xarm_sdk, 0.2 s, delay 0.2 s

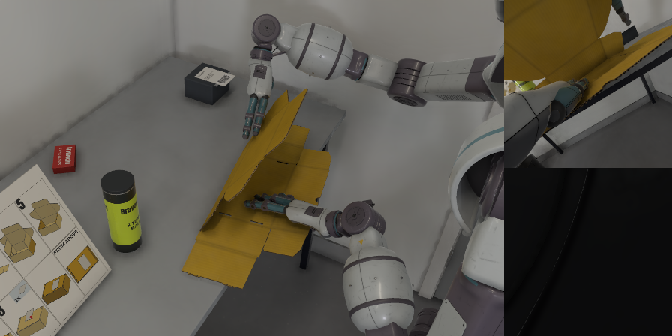R 731 -253 892, -1 5 -100, -27 96 5, 119, tips -2 -32 139, 32 179 117, 6 190 126. L 513 -7 745, 37 -1 -93, -93 -2 -37, 35, tips 67 -129 92, 37 -178 118, 6 -190 125. Base. Camera 172 929 1810, 33 -68 -65, -88 -47 4
right.set_servo_cartesian([731.4, -252.5, 892.0, 177.2, -0.1, -164.4])
right.set_gripper_position(850)
right.move_thumb(-1.9, -32.2, 139.2)
right.move_index(32.1, 179.2, 117.3)
right.move_middle(6.4, 190.0, 125.7)
left.set_servo_cartesian([512.8, -6.8, 744.8, -158.1, -1.0, -89.1])
left.set_gripper_position(247)
left.move_thumb(67.0, -129.3, 92.1)
left.move_index(37.5, -178.2, 118.0)
left.move_middle(6.2, -190.4, 124.7)
base.move(0.0, 0.0, 0.0)

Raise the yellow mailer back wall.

right.set_servo_cartesian([709.3, -259.2, 880.8, 177.5, 0.1, -166.7])
right.move_thumb(-1.7, -34.8, 137.5)
right.move_index(37.7, 176.8, 120.0)
right.move_middle(6.7, 189.4, 126.1)
left.set_servo_cartesian([513.2, -4.7, 730.6, -163.5, -1.2, -88.4])
left.set_gripper_position(131)
left.move_thumb(66.8, -129.4, 91.2)
left.move_index(38.5, -173.3, 123.0)
left.move_middle(2.6, -173.1, 141.2)
base.move(0.1, 0.0, 0.0)
